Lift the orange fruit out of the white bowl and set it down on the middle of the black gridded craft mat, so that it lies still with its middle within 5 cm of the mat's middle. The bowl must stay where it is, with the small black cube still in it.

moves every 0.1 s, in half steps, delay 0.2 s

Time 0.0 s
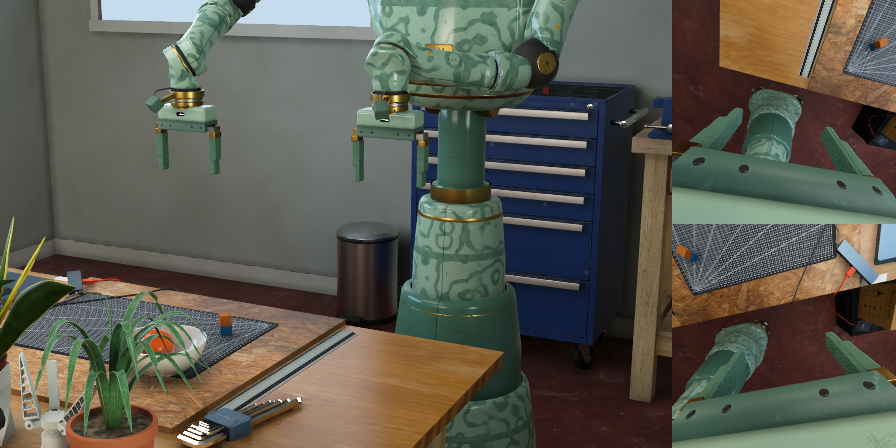C514 R428601777500600500411500545110e448517840 L526597721500600500410500544110e593546748

hold
R500502493500498500500 L512506492
R502506480498496501500 L528516480
R502512466497492502500 L548530467
R503516456497488502500 L564540455
R502516447497486502500 L573546447
R502516444497486502500 L576546444
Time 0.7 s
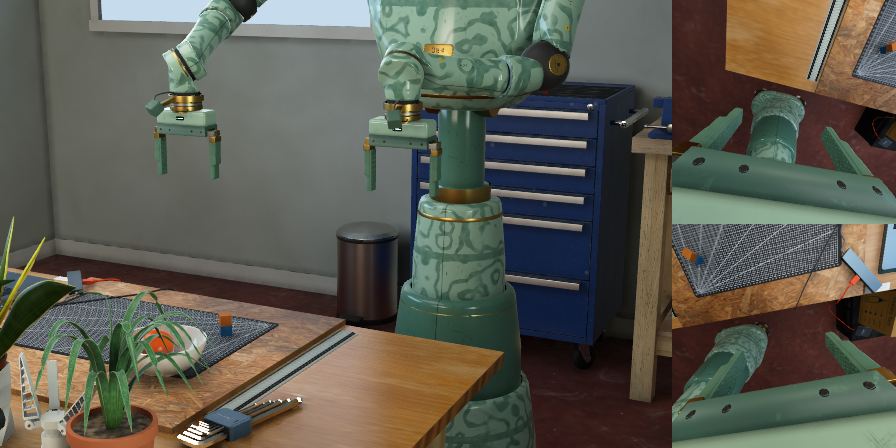C514 R428603772499600498409500540110e449520837 L533601716500600500410500545110e598547746

R501518445495488503500 L577548446
R499518446495488503500 L575546447
R499518446496486505500 L574546445
R498518444496486505500 L574546445
R498520444497488502500 L575546447
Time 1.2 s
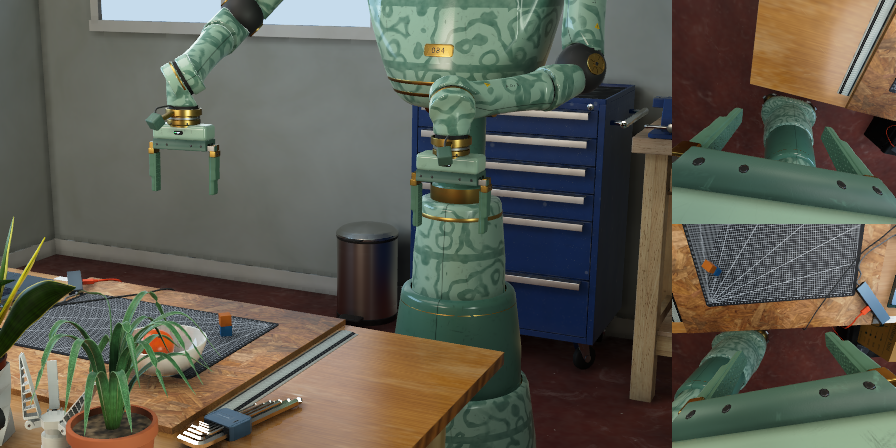C514 R428609757498600495404499529110e452527824 L553614702500600500410500545110e612547740

R498520444497488502500 L575548447
R498516452497488502500 L568540454
R498514463497490502500 L553530464
R499510479497494502500 L534518478
R500504493 L513506491
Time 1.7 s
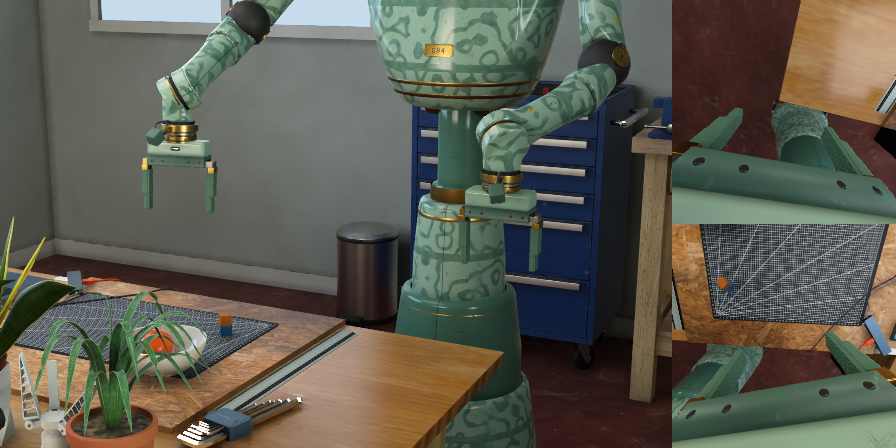C514 R427614743497600492402498517110e457530809 L572626688500600500410500545110e622545733

hold
hold
hold
R500498500
hold
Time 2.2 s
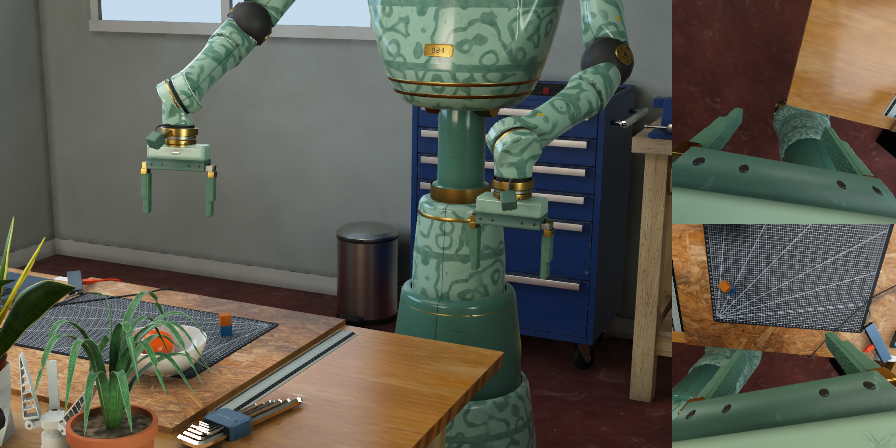C514 R427615741496599491401497516110e458531806 L575628686500600500410500544110e623544732

R500498500 Le507502496
hold
Re497510507 Le509510499
Re494512509 Le508516502
Re494514509 Le508518502
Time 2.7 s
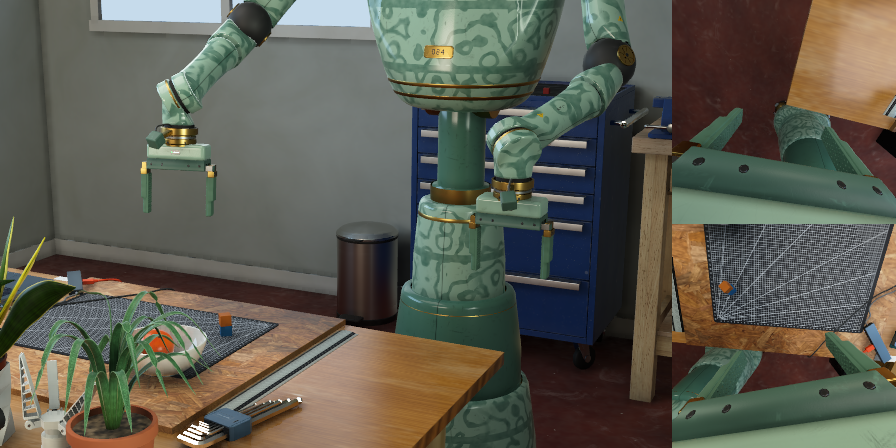C514 R427614741496599491401497516110e457531806 L575628686500600500410500544110e623545731

Re494512509 Le510516501
Re492514510 Le510518501
Re492518510 L500498500e510522501
Re490520511 L500498500e510524501
Re490520511 Le510526501
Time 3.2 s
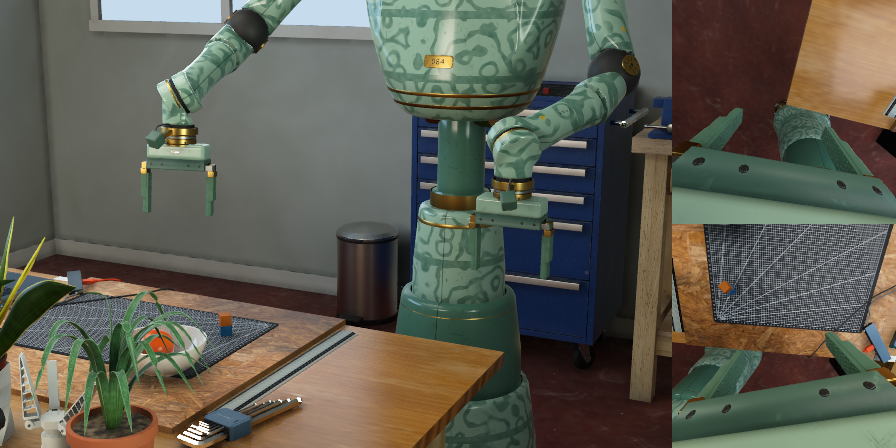C514 R427615741496599491401497516110e456535809 L575628686500600500410500544110e626549732

R500498500e490520511 Le510528501
Re488522510 Le511528498
Re488524510 Le511532498
Re488524510 Le509534499
Re488524510 Le508534497
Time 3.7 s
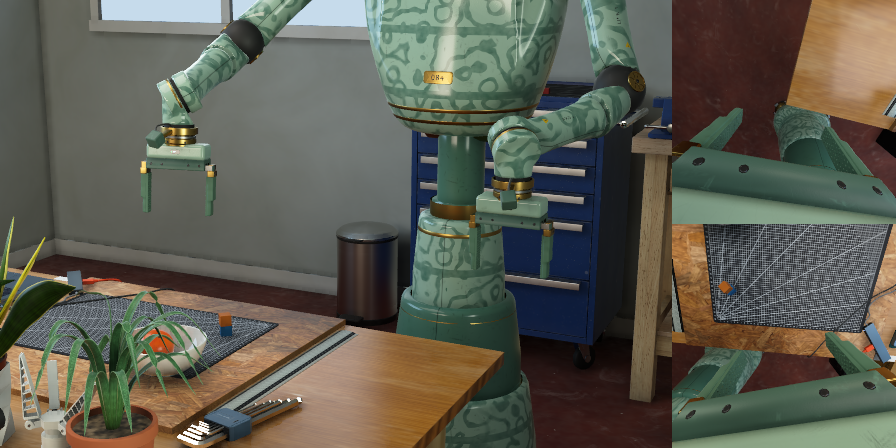C514 R427614741496599491401497516110e453540812 L575628686500600500410500544110e629556732

Re487526509 L500498500e510534496
Re487526509 Le508538495
Re487528509 Le507538496
Re485528507 Le506540494
Re485528507 Le505540492
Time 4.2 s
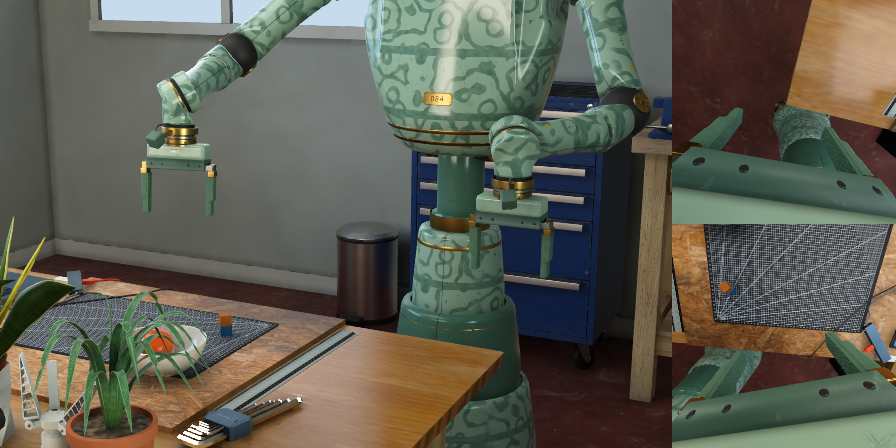C514 R427614741496599491401497516110e450547814 L575628686500600500410500544110e631566731

Re485526507 Le505538492
R500498500e486524504 Le504536491
Re486524504 Le504536491
Re485524502 Le502538489
Re485526502 Le501538487
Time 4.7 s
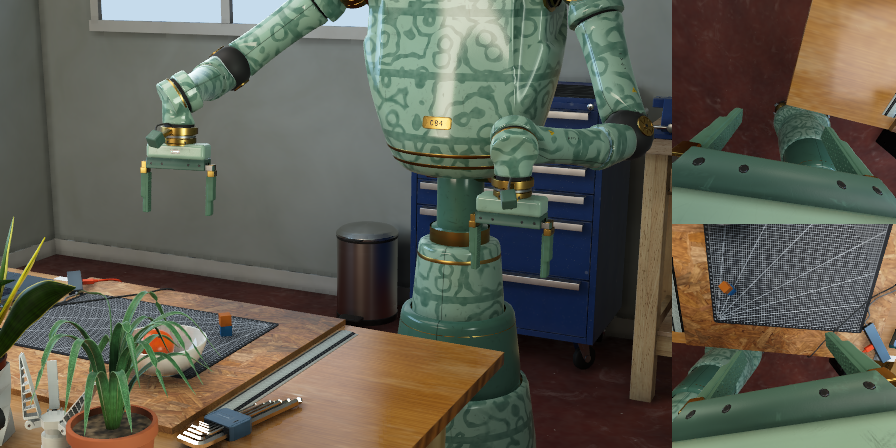C514 R427614741496599491401497516110e446554816 L575628686500600500410500544110e633576729

Re485524502 Le502536485
Re485524502 Le504534483
Re487524501 Le504532481
Re486524500 Le505530478
Re486522500 Le505528475
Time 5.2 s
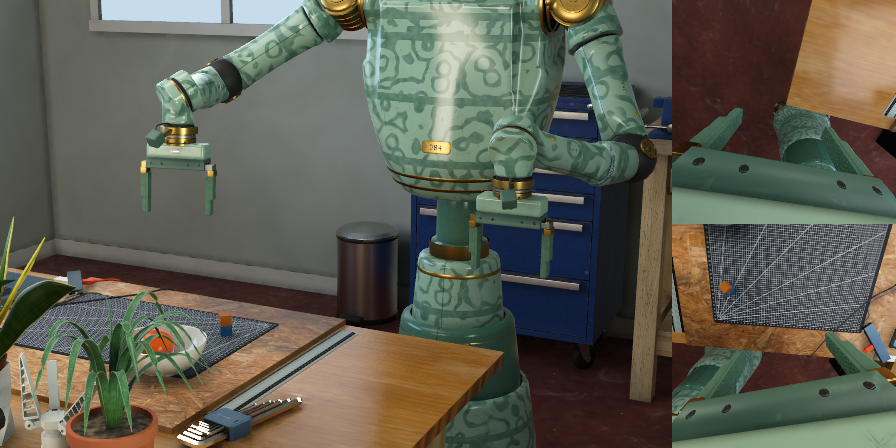C514 R427614741496599490401497516110e442561817 L575628686500600500410500544110e634586726

Re486522500 Le508526471
Re486520500 Le508522469
Re486520500 Le512518466
Re486520500 Le512514464
Re486520497 Le513512461
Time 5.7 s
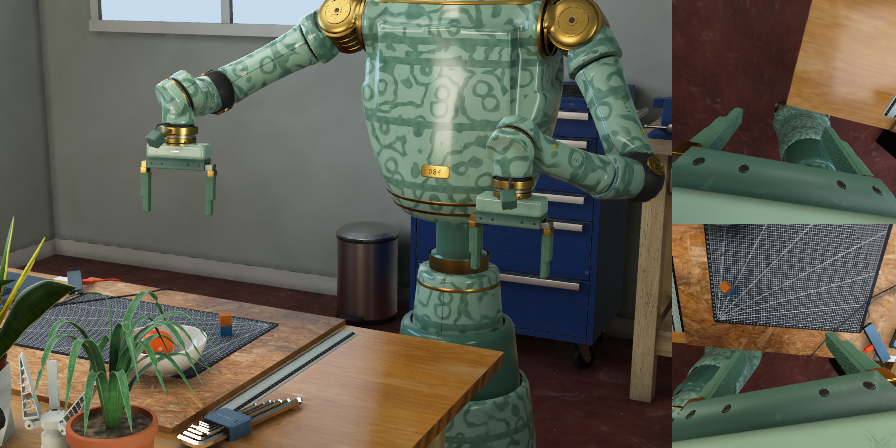C514 R427614741496599491401497516110e438567818 L575628686500600500410500544110e636593719

Re486520497 Le513510461
Re486520497 Le512508459
Re486518497 Le512506459
Re486518497 Le510504460
Re486518497 Le509504461
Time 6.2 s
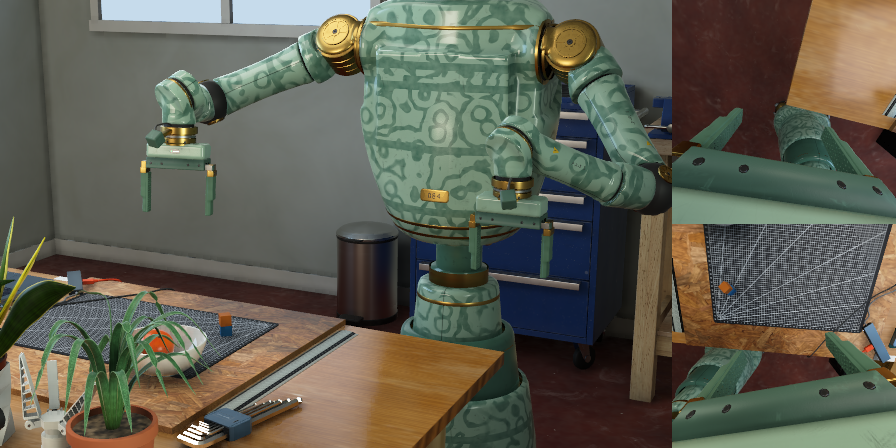C514 R427614741496599491401497516110e434572817 L575628686500600500410500544110e639597709

Re488520496 Le508504464
R501500502e488520496 Le506504465
Re488518496 Le506504465
Re487518494 Le505504466
R500500500e488518493 Le503504467
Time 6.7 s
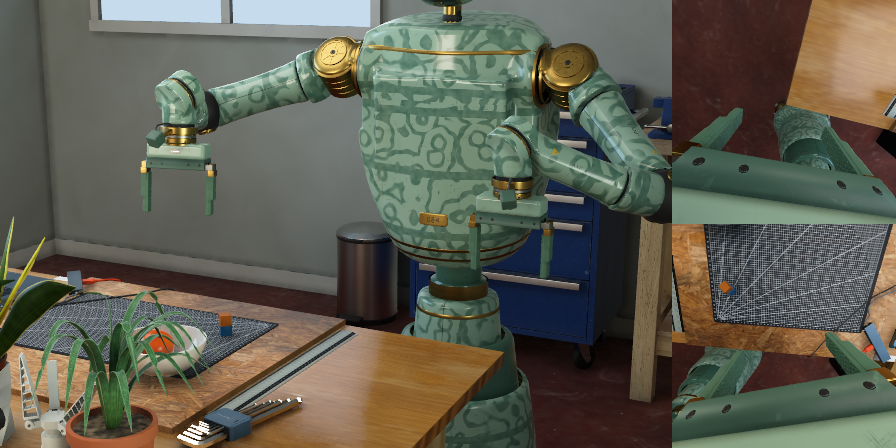C514 R427614741496599490401497516110e430577816 L575628686500600500410500545110e641598699

Re488516493 L500500500e502504470
Re491514494 Le501504476
Re492514495 Le502502480
Re494512494 L501502502e501502483
Re495510496 Le502504485
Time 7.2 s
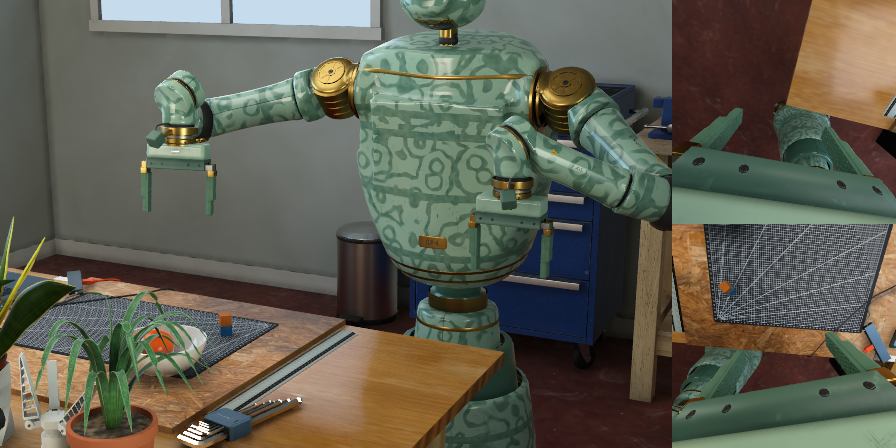C514 R427614741496599491401497516110e427582815 L575628686500600500410500544110e642599690

R500502500e495510496 Le500504486
Re495510496 Le499502487
hold
Re496506498 Le499502491
R501500502
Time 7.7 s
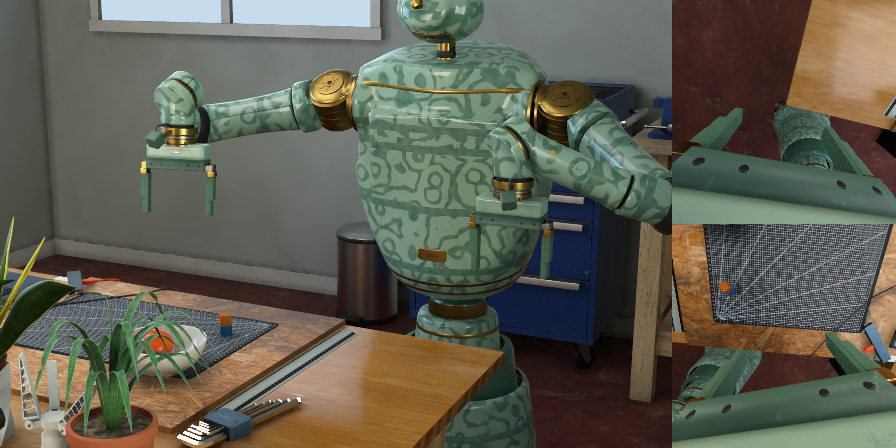C514 R427615741496599491401497516110e426584814 L575628686500600500410500544110e642599686

hold
R500500500e499504498 L500500500e500500496
hold
hold
hold
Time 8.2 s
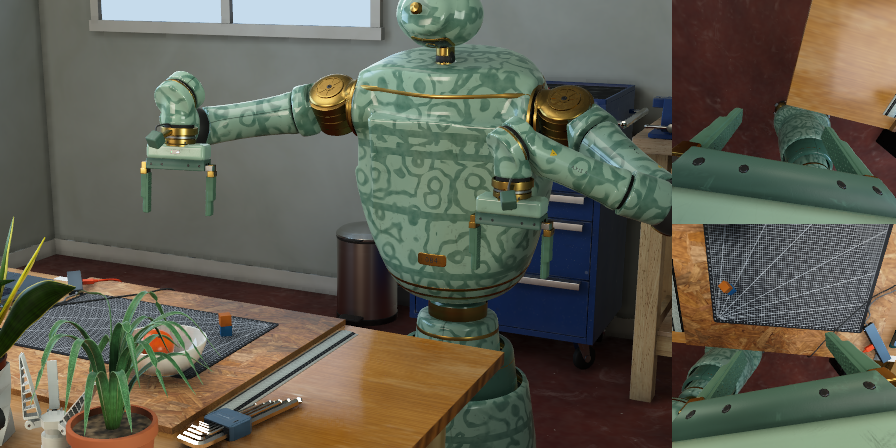C514 R427615741496599491401497516110e425585814 L575628686500600500410500544110e642599685

hold
hold
L500500500
R499502491500498500494
R500510474497494499500
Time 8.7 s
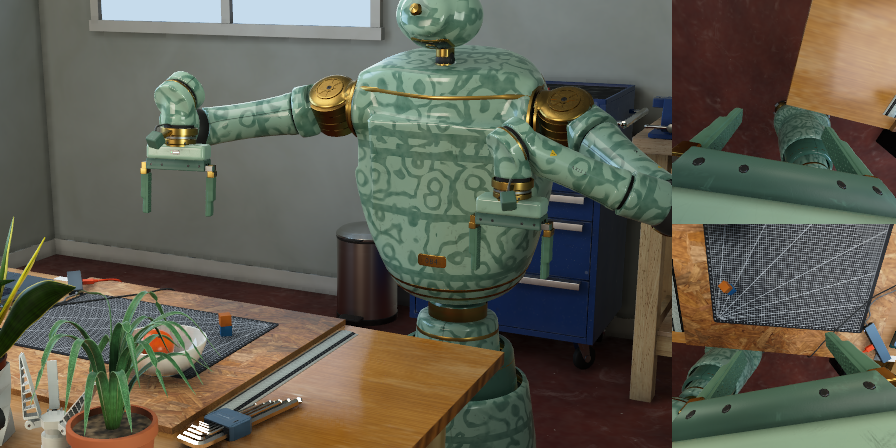C514 R427615741496599491401497516110e425586814 L575628686500600500410500544110e642599684

R499518451493486500493
R495526429491480501500
R495528413491476501494
R495530406488474500500e523560417
R497530402487472501494e532562413
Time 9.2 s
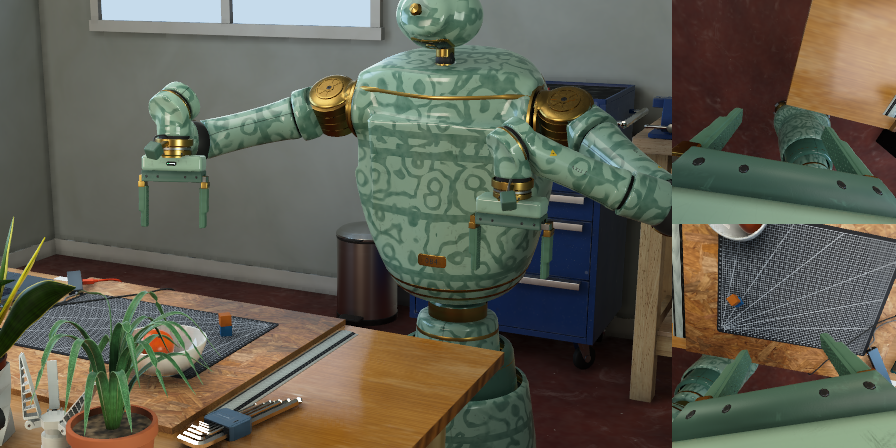C514 R426619729498599486400498504091e426592805 L575628686500600500410500544110e642599684

R496530401487474501500
R497526398487474501494
R496524401487474501500
R495526403487474501493
R495528403487474501500
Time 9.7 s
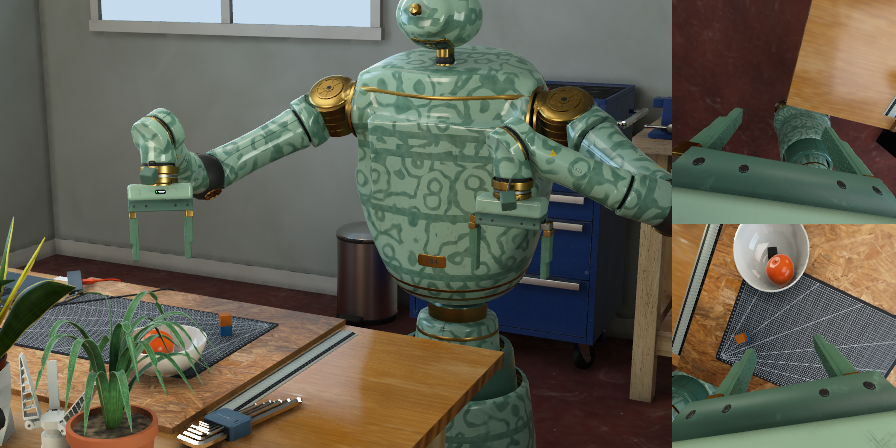C514 R425627702503597476402498480079e434605781 L575628686500600500410500544110e642599684

R497532410487474501494
R498534423488478503500
R499536443489482502500
R500532462491486501500
R500522478494492502500
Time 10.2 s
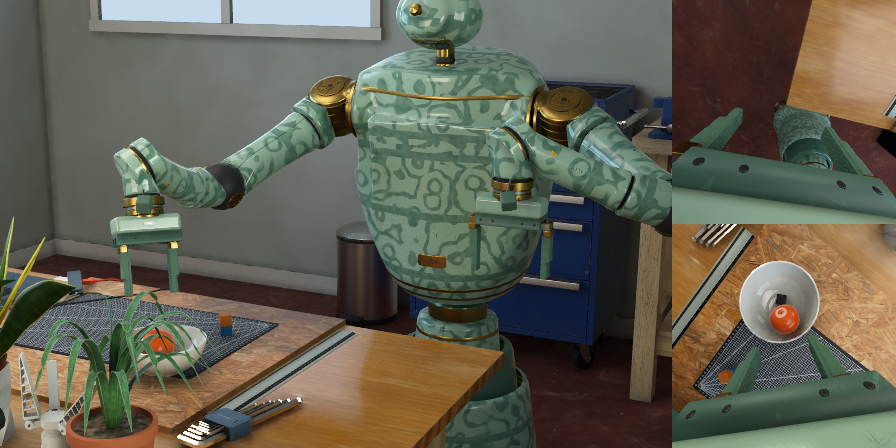C514 R424636679510594468409496458066e445606761 L575628686500600500410500544110e642599684

R500510493
hold
R498498501498500501500
R500500500
hold
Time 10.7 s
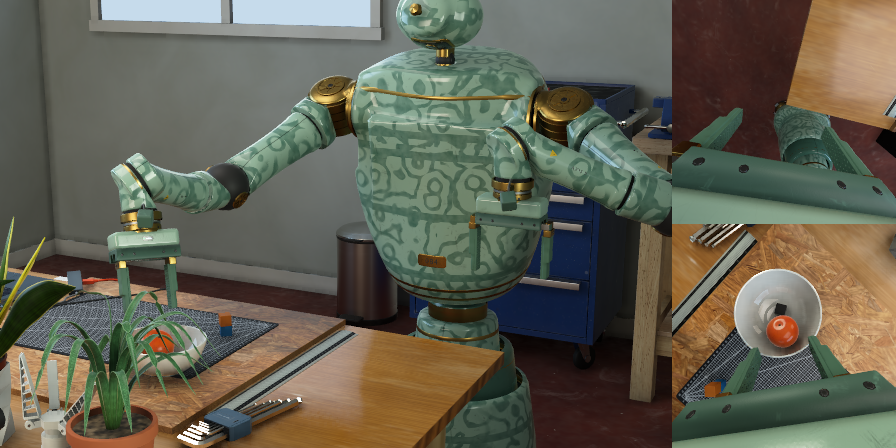C514 R424640675512593466412494453066e448605758 L575628686500600500410500544110e642599684

R502502496501500502500
R509508485508500505500
R512520478513500509500
R511534476515500509500
R505544482512500507500
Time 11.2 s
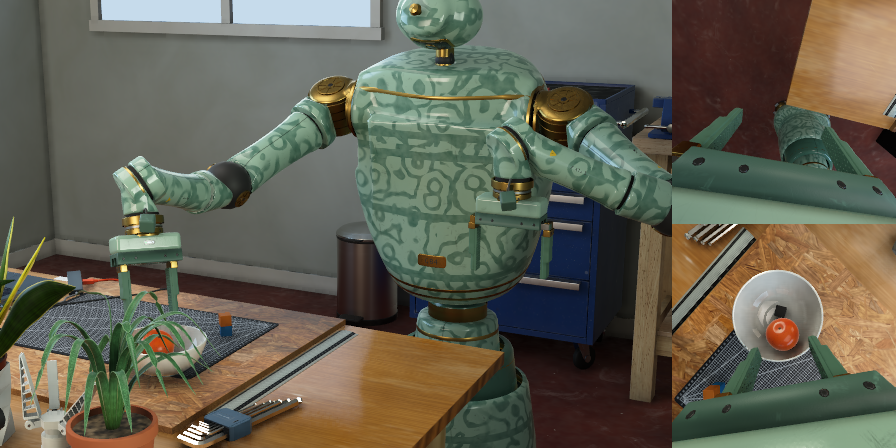C514 R425642673510595469412494453066e449604755 L575628686500600500410500544110e642599684

R504544488505500504500
R502540492
R503530493
R501522494500500500495
R501514497
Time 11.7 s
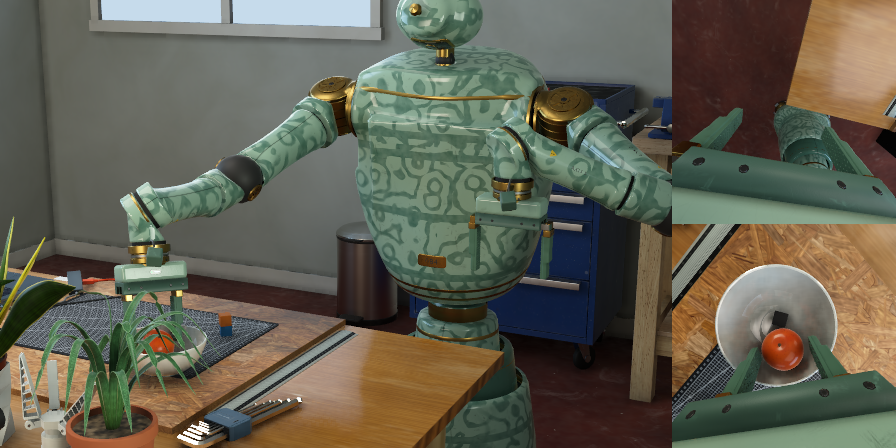C514 R427653669506597476412494453066e455599747 L575628686500600500410500544110e642599684

R501508497
hold
hold
hold
R501498502498502501495
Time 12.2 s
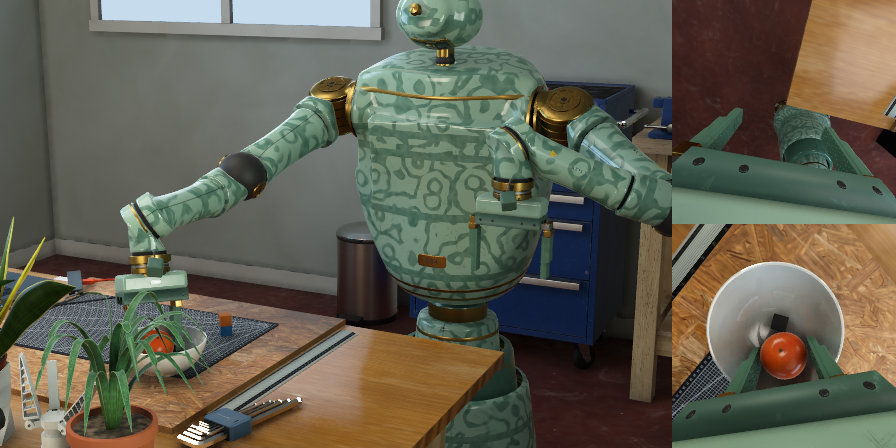C514 R427656668506597476412494452061e457597745 L575628686500600500410500544110e642599684

hold
R499500503500500500495
hold
hold
R500500500500500500495
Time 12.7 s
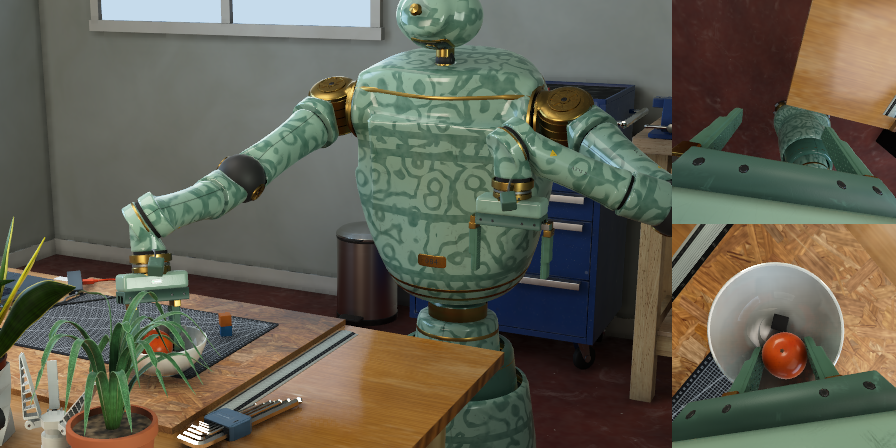C514 R427656668505597476412493453054e457599746 L575628686500600500410500544110e642599684

hold
R500500500500500500505
hold
hold
R500486504
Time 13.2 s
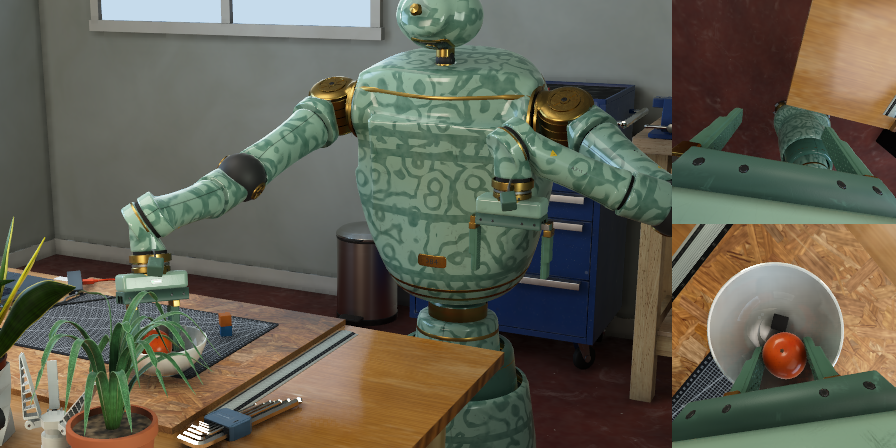C514 R427656668506597476412493453053e457598745 L575628686500600500410500544110e642599684

R498470508
R495454515
R495444518
R493446519
R491450520
R494468513
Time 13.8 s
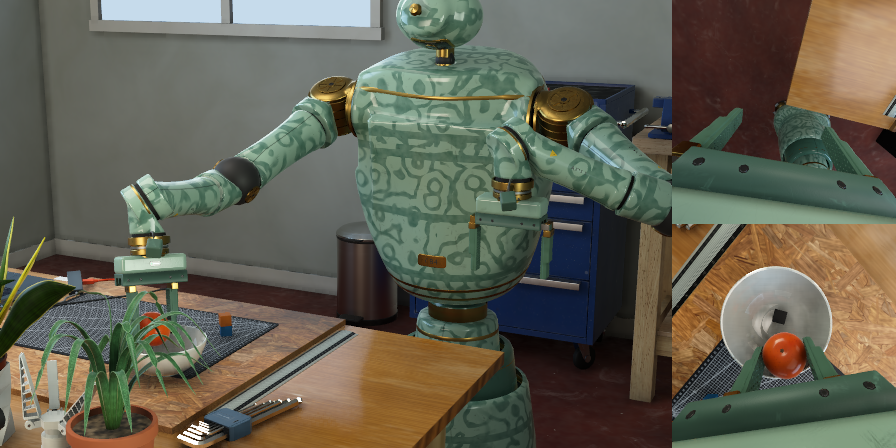C514 R426648670505597476412493453053e453601749 L575628686500600500410500544110e642599684

R499488506
hold
hold
R492496521499500498500
R483494544495500496500
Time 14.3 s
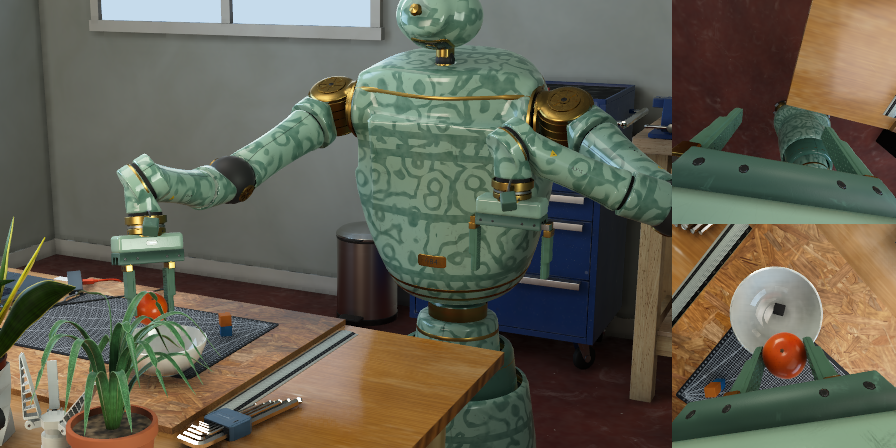C514 R425641673506597476412493453053e451600751 L575628686500600500410500544110e642599684

R470496569492500491500
R462498586491500489500
R459502592491500489500
R462510589491498489500
R464520582491498487500
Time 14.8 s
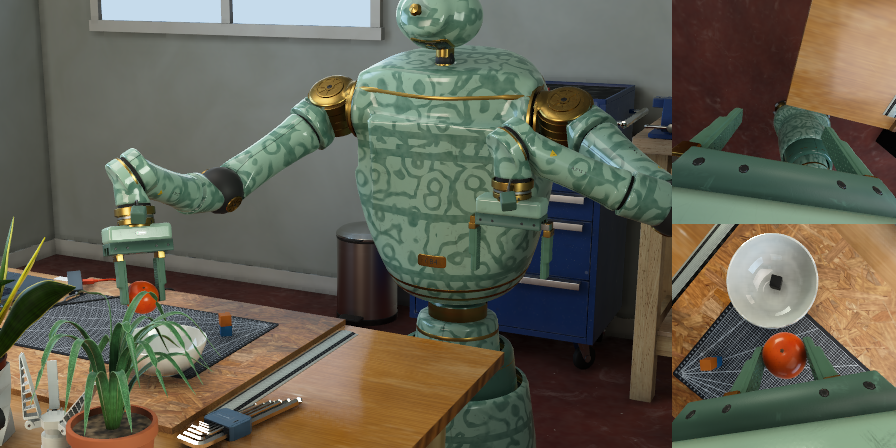C514 R418640688511595470412495454053e445608764 L575628686500600500410500544110e642600684

R466532576491500487500
R472544560492500491500
R482552542494500494500
R491550523
R496542509
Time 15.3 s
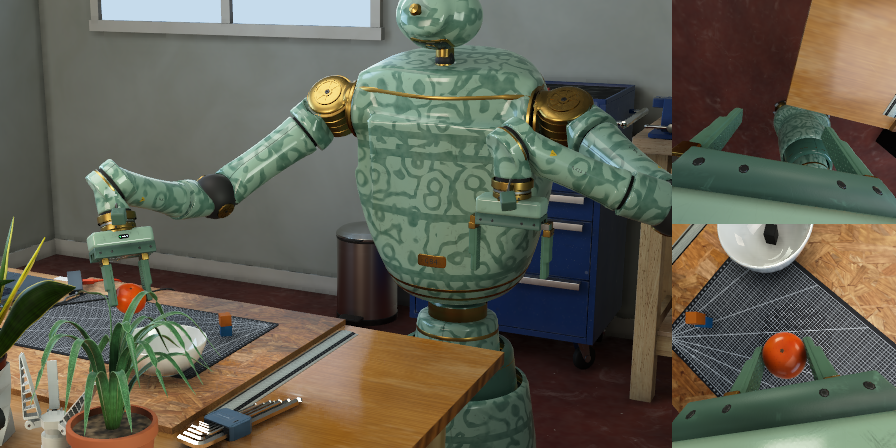C514 R410649707520590462412500453053e440616784 L575628686500600500410500544110e642600684

R499530503
R499516503
R498504501
hold
hold
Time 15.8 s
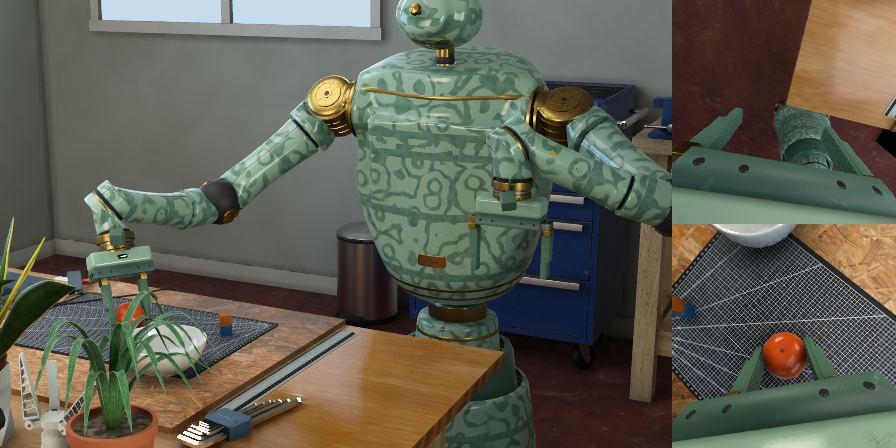C514 R409658709521590462412500453053e441619787 L575628686500600500410500544110e642599684

hold
R501498502
R501498502500500500524
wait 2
R500500500
R498498501500500500523
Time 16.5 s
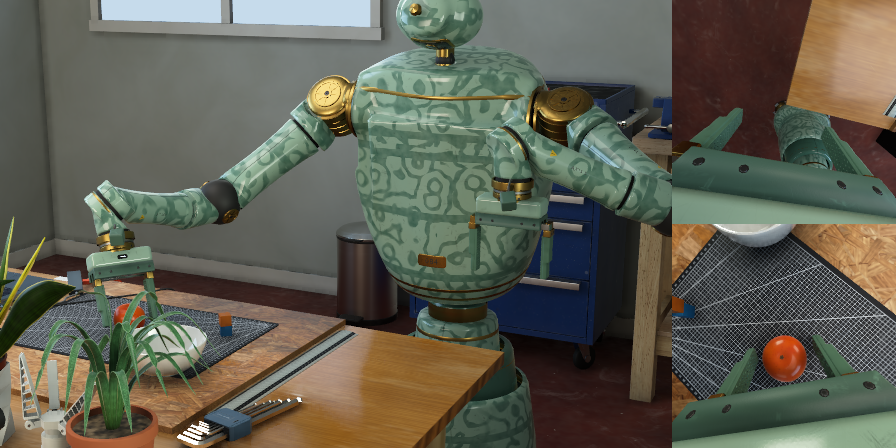C514 R409657709521590462412500453077e441619787 L575628686500600500410500544110e642599684

R497482507e499500503
R494464513e494494509
R493448519e487486513
R493436519
R495428518
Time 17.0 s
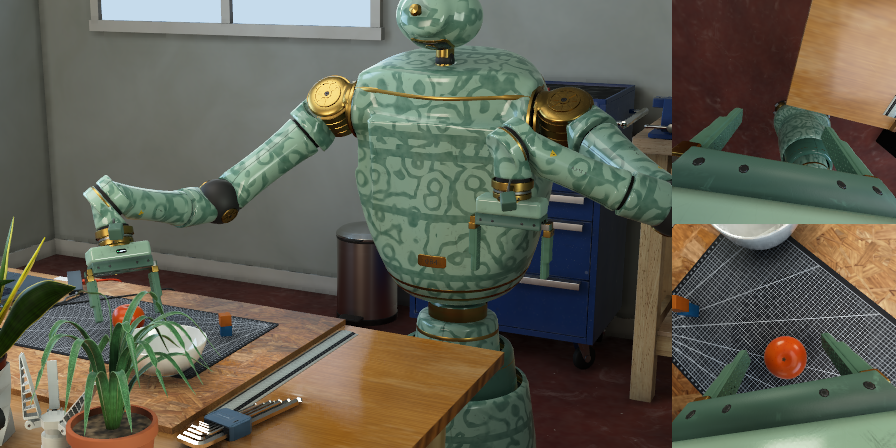C514 R408654711520590462412500453100e441619787 L575628686500600500410500544110e642599684

R497428514
R496436509
R496450505
R498470501
R501490502
